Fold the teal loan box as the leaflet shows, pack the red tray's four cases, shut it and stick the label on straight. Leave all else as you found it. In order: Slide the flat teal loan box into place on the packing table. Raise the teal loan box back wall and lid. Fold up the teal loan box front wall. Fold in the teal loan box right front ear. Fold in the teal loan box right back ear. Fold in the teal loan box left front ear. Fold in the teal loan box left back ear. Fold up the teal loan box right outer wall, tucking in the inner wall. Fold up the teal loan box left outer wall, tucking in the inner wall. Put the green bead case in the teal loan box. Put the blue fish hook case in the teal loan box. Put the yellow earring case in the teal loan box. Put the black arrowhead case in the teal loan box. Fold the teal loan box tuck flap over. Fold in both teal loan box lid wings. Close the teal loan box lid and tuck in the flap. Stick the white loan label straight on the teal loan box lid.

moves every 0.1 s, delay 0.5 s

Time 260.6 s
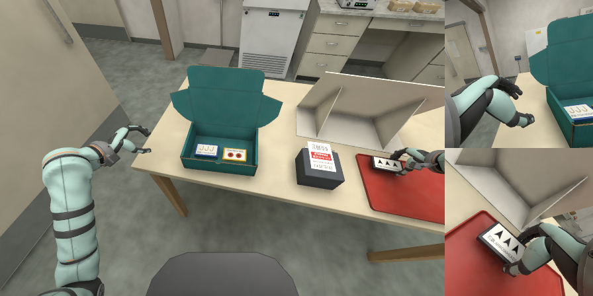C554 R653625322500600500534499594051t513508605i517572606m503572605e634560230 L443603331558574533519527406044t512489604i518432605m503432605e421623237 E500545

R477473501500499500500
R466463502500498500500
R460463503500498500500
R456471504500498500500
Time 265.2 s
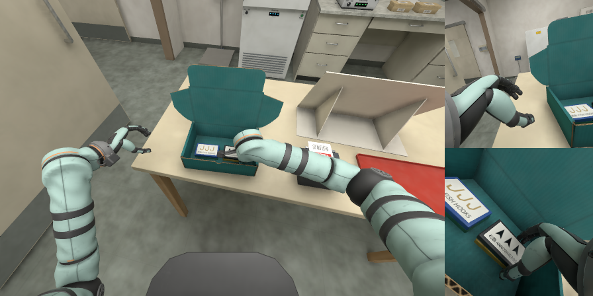C554 R519632339500600501514499599067t512499605i517580606m503579605e585591286 L443603331558574533519527406044t512489604i518432605m503432605e421623237 E500545

R499461499
R500470499
R500486499
hold
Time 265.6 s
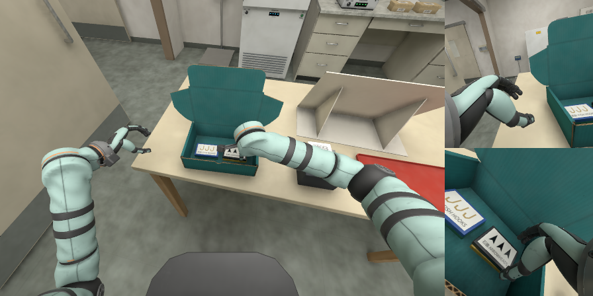C554 R519620339500600501514499599068t512499605i517580606m503580605e586586289 L443603331558574533519527406044t512489604i518432605m503432605e422623237 E500545

hold
R501498498
hold
R498487498504500501500t501501500m500499500 L507500498500501500500
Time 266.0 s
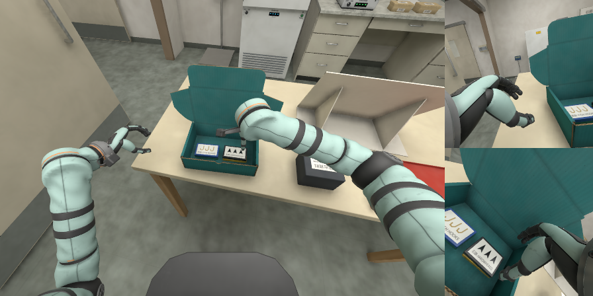C554 R519607339500600501514499599069t512498605i517581606m503580605e585581292 L443603331558574533519527406044t512489604i518432605m503432605e422623237 E500545

R494466497510499502500t501508501i500495501m500497500 L520502497500502500500e500500498
R491451495514498502500t500501500i500499500m501500500 L529503496500503500500e500500497
R491447494516498503500t500505500i500497500m500498500 L531504497500503500500
R491447497516499503500t500499499i500501499 L531504498500503500500e508502501
